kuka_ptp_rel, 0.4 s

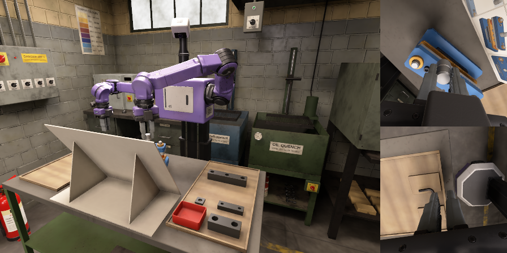R joints 148 87 35 130 58 111 88, 377 -335 102, 0 -1 -100, -99 -13 0, 14. L joints 130 19 54 91 -26 -87 130, 512 74 169, 0 0 -100, 78 -63 0, 24. Torso joints 780. Base. Camera 1122 577 453, -85 -43 -30, -45 89 -1

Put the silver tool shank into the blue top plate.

R: PTP_REL {A1 -0.07, A2 -0.42, A3 0.06, A4 0.06, A5 0.33, A6 -0.26, A7 0.42}
L: PTP_REL {A1 -0.15, A2 -5.80, A3 0.84, A4 -0.96, A5 1.27, A6 2.41, A7 6.55}
L: GRIP(0.1)
